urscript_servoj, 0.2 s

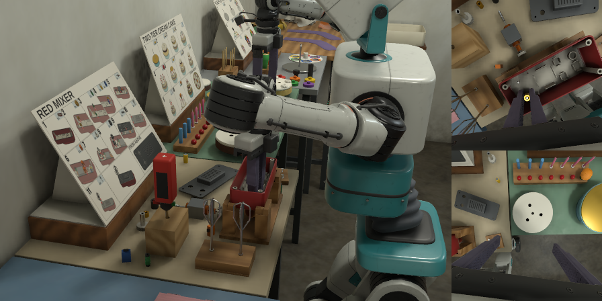R joints 134 71 -110 118 -67 103 -123, 353 -326 1048, 0 0 -100, -17 -99 0, 128. L joints 113 37 -106 134 101 -76 72, 297 119 922, 0 0 -100, -35 -94 0, 14. Torso joints 331. Base. Camera 114 1247 1549, 20 -89 -41, -97 -23 1
servoj([2.3387, 1.2314, -1.9224, 2.0572, -1.1760, 1.7920, -2.1457]) # right
rq_move(0) # right
servoj([1.9636, 0.6475, -1.8587, 2.3355, 1.7709, -1.3248, 1.2621]) # left
rq_move(228) # left
set_torso([0.331])
set_base([0.000, 0.000, 0.0000])

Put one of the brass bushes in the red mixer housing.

servoj([1.9510, 0.6454, -1.8699, 2.3380, 1.7495, -1.3158, 1.2679]) # left
rq_move(255) # left
